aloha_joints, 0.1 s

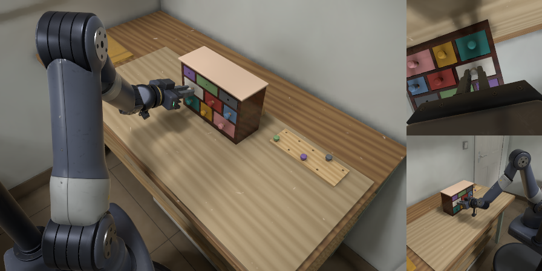R joints -54 39 102 -116 46 -37, 498 357 121, 93 17 -34, -18 98 0, 18. Torso joints 398. Base. Camera 116 -354 747, 37 59 -72, 85 -52 1
[-0.943, 0.673, 1.782, -2.019, 0.804, -0.649, 0.16, 0.398, 0.000, 0.000, 0.000]

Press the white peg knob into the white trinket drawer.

[-0.934, 0.679, 1.769, -2.023, 0.796, -0.655, 0.00, 0.398, 0.000, 0.000, 0.000]
